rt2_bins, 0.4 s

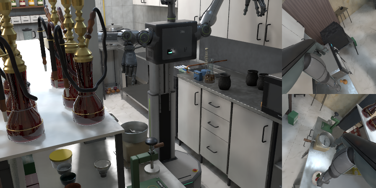R 449 -503 1269, -14 -1 -99, 93 -34 -13, 83, tips 18 -13 147, 18 124 148, 7 52 88, -12 48 79, -25 46 71. L 444 406 1589, 0 0 -100, -100 0 0, 114, tips 18 13 147, 25 -124 148, 5 -124 149, -15 -125 145, -33 -123 122. Camera 2057 -1169 1775, -86 39 -33, 42 91 -3

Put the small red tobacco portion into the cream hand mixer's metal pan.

0 125 129 120 129 127 127 70 128 128 128 128 128 128 128 128 128 128 128 128 128 128 128 128 128 128 128 128 128 0 128 128 128 128 128 128 128 128 128 128 128 128 128 128 128
